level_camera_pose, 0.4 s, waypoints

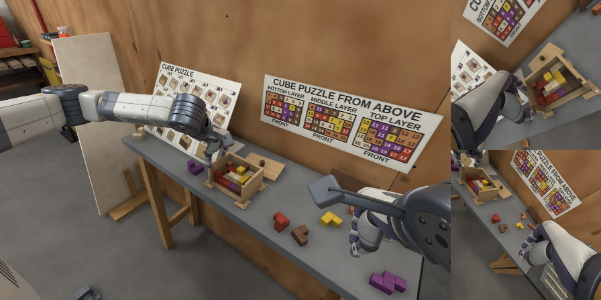R 203 323 197, 0 100 0, 34 0 94, 0, tips 15 36 124, 16 57 126, 6 43 74, -10 40 66, -21 39 60. L -27 417 534, -10 99 10, -61 2 -79, 32, tips 15 -14 125, 15 -80 126, 7 -43 71, -10 -40 65, -21 -39 59. Camera 516, 0 59 81, 100 0 0
R551581299500600500534500594000t500500500i500500500m500500500r500500500l500500500 L493604383490599510439502421032t500500500i500500500m500500500r500500500l500500500

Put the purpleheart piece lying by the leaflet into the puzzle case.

L485605387519598507473512405035t500502500i500499500m500500503r500499501
